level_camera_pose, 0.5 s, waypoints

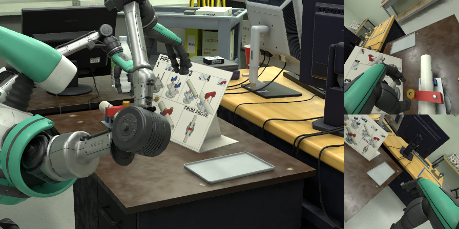R -27 315 1404, 0 100 0, 77 0 64, 96, tips 15 -12 123, 21 106 124, 4 106 125, -13 107 122, -28 104 102. L -161 515 1987, 0 100 -1, -84 0 54, 41, tips 15 -19 124, 24 -75 125, 6 -75 125, -10 -40 66, -21 -39 60. Base. Camera 700, 0 29 96, 100 0 0
R493579601500600500577500564096t500500500i500500500m500500500r500500500l500500500 L460629747500600499416500554041t500500500i500500500m500500500r500500500l500500500 B500500500

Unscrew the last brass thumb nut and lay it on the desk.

L459639747500600500416500554041t500499500
